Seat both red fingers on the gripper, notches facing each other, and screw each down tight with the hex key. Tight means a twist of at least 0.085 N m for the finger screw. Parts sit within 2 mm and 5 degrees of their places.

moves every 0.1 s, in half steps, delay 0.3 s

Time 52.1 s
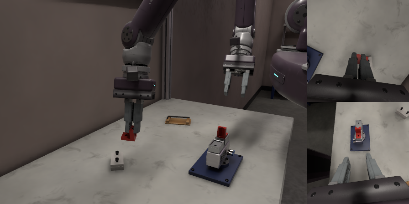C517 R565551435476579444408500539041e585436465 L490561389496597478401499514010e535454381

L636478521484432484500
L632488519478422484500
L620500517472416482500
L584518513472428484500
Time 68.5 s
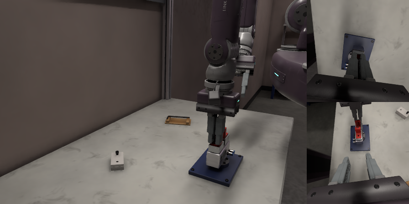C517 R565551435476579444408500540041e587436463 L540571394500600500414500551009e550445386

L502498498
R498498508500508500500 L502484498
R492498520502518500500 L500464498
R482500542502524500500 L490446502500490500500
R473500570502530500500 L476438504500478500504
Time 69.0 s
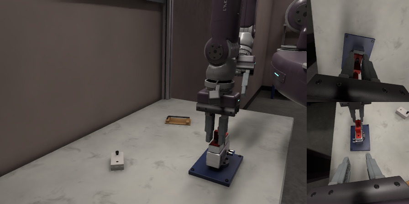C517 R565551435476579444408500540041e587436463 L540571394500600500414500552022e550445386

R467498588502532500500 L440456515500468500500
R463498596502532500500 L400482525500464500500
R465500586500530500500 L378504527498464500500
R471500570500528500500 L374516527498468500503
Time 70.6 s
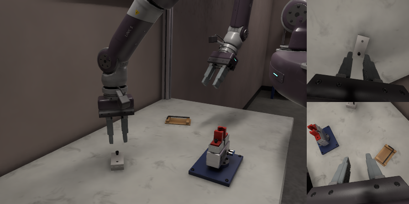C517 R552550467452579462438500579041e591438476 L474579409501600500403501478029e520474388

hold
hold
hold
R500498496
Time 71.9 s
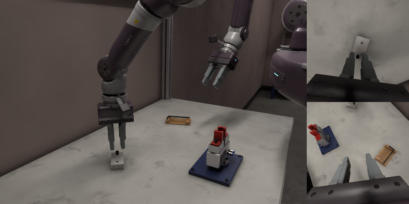C517 R552550466452579462438500579041e591438476 L473584409500600500403500476020e519477388

hold
hold
hold
hold
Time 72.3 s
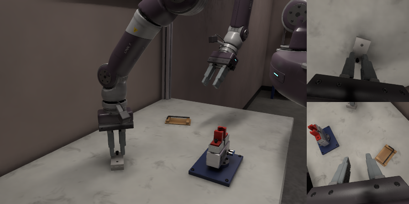C517 R552550466452579462438500579041e591438476 L473588408500600500403500476020e518482388

hold
L502498498500500500480
hold
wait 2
L500496500
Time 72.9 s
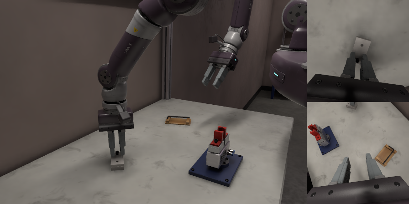C517 R552550466452579462438500579041e591438476 L473588408500600500403500476009e518482388

L500480500
L504462498500494500500
L518446498500466500500
L536438500500434500500
L564436499500416500500
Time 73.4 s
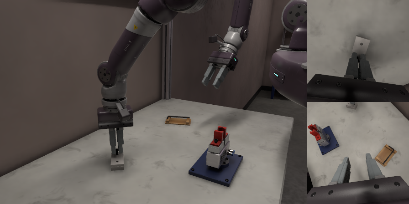C517 R552550466452579462438500579041e591438476 L473586409500600500403500475009e518480388

L590440501500412498500
L606446501500418498500
L612454501500424498500
L614460501500428496500
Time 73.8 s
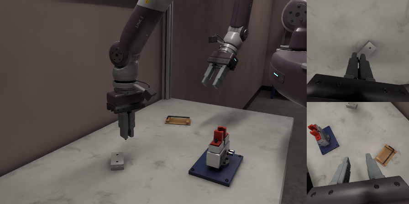C517 R552550466452579462438500578041e591438476 L481574409499600501422499438009e524465388

L616462501500430496500
L618466501500432496500
L620470499500430498500
L618474499498426498500
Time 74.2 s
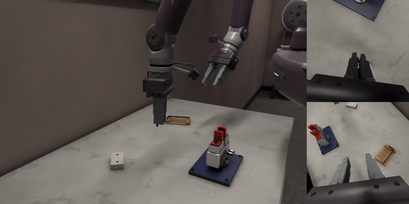C517 R552550466452579462438500578041e591438476 L507563410498600501476500403009e538449388

L618480501500420498500
L608494501500412498500
L592508499500408498500
L562524497502420498500
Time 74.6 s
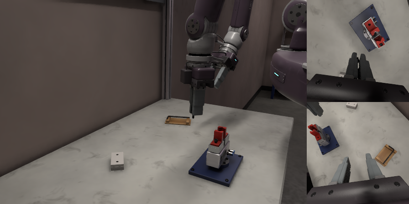C517 R552550466452579462438500578041e591438476 L533557410498600500531501405009e553438388

L530536498502440498500
L512540500502468498500
L504534500
L500518498500498500500
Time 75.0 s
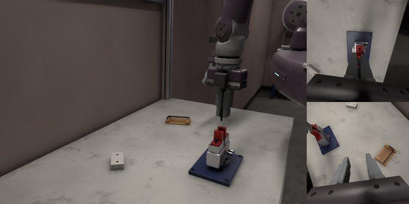C517 R553550466452579462438500579041e591438476 L549559411499600500577501437009e563437390

hold
L502500496
R502498498
hold
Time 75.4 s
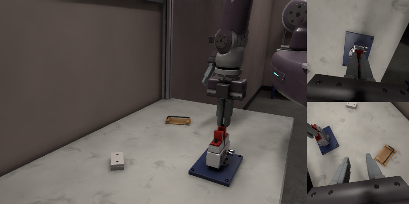C517 R552550467452579462438500579041e591438476 L550566411500600500586500449009e561442394

hold
hold
L500498498
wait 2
L504500502
L506500508
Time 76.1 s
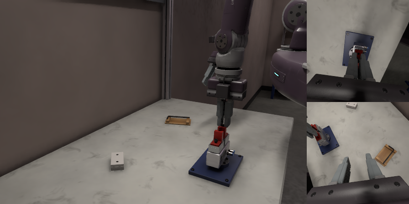C517 R552550467452579462438500579041e591438476 L550566411500600500586500449009e561442394

L504500506
hold
hold
hold
L502502498
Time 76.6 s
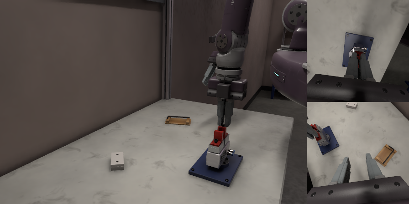C517 R552550467452579462438500579041e591438476 L551566412500600500586500449009e561442395

L504506498
L504508498
L502508498
L502510498
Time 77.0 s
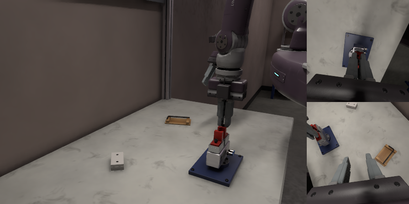C517 R552550467452579462438500579041e591438476 L551567412500600500586500449009e561442395

L502510498
L500508498
L500508498
L500510498
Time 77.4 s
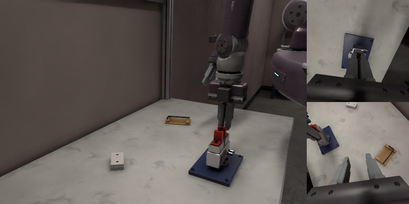C517 R552550467452579462438500579041e591438476 L551569412500600500586500449009e561444397

L502510498
L500498498
hold
hold
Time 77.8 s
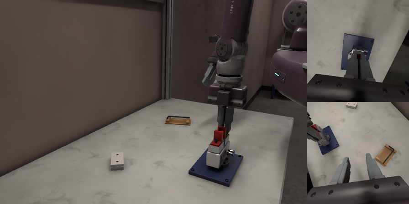C517 R552550467452579462438500579041e591438476 L551571412500600500586500449009e560446398

hold
hold
hold
L500498498500500500513
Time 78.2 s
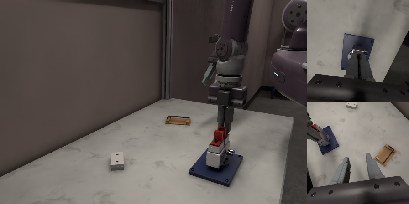C517 R552550467452579462438500579041e591438476 L551571412500600500586500449009e560446398

hold
hold
hold
R502498498500500498500
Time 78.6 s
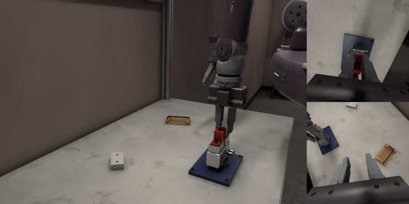C517 R552550467452579462438500579041e591438476 L551571412500600500586500449022e560446398

R508500498500502488500 L502482498
R518504496500506472497 L500464498502500500500
R548510499506514454500 L498450500506496498500
R576514507513520444500 L494440500512490498507
R568508525523524446500 L474430498522484496500
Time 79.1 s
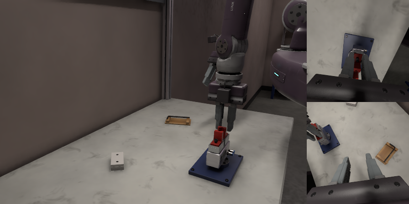C517 R554551467457582462439504579041e590437476 L551568412500600500586500449022e561445397

R544498544531526454496 L452426499528480494513
R517498548534524468500e474482498 L436434497530478494500e503474424
R499504546530520482500e484494490 L424442495530478494500e487480448
R486510544528518490500e488502492 L414444495530480492505e472482462
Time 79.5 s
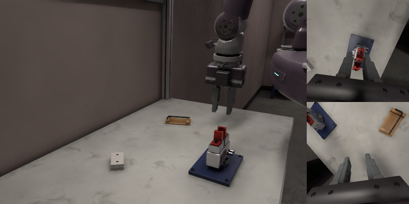C517 R566553470483595475454515587038e586430474 L548557412501599510589504455029e564435385

R481516546530516496500e486508492 L406444495530478490500e456486472
R469528550534518502496 L408448495532476490500
R449544559540524512500 L424454495532478488500
R433554561544526522500e597642415 L444460495528482488500
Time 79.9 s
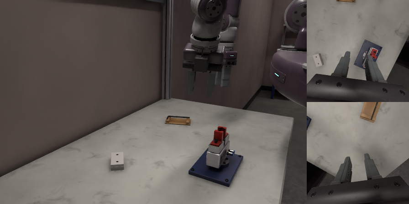C517 R567553480498600497471502596034e581428472 L532543411503594533595507471040e562430371

R411570547544528534500 L466472496524484490500
R390574529540528546500 L484484500518488492500
R398554495535522552500e344524524 L492492504510494496500e470486500
R414546475535520552500e324500520
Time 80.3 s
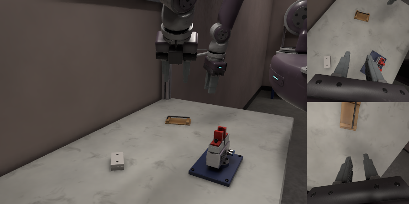C517 R556564491493598521485478597030e588442463 L514532410504583556599502489040e555431365

R428550473537524554500e302510524
R472536478542524540500e228506547 Le492498502
R522526524550524515500
hold
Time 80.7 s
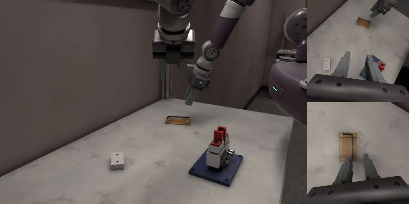C517 R533576490464592518502481598030e587463462 L512531410504579561600500493040e553431364

R534522526528508500500
hold
hold
hold
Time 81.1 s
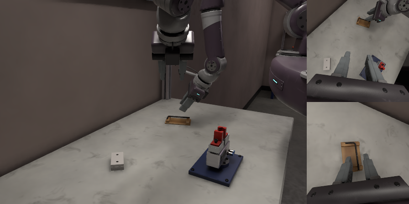C517 R532580489457582539515464592030e555462468 L512531410504579561600500493040e552431364

R502502500500500500491 Le486492502
R504516498500502500500
R506530498500502500492
R504534500500502500500
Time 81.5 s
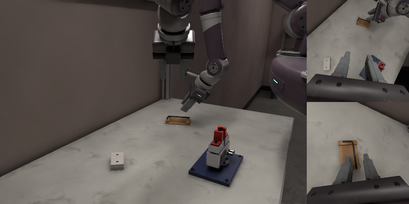C517 R532579490456580541516463591030e553464468 L513531410504579561600500493040e552431364

R500530504
R498524506
R498518506
hold
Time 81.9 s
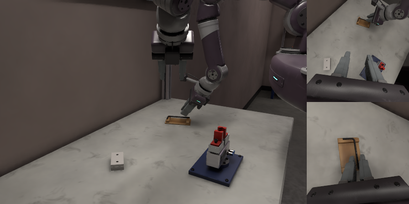C517 R533586490457581541517463591014e550470468 L512531410504579561600500493040e551430365

R500502500
hold
hold
R502496500502500502486
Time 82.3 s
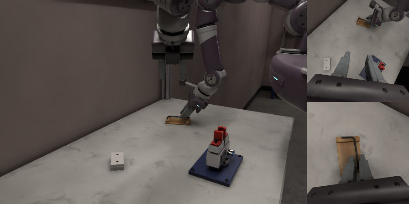C517 R532589491457581541517463591014e550474470 L512531410504579561600500493040e551430365

hold
R502498498500500500500
hold
R502496500 L502498502500498498497
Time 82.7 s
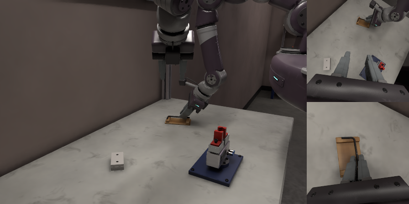C517 R532589491457580542518462591004e549475469 L512531410504579561600500493040e551430365

R500478498498494504500 L506502510500488486500
R498456494496484512500 L510506524498476472495
R494436482494470522500 L515512562495462454500
R488418468492456532500 L521522598491452442500
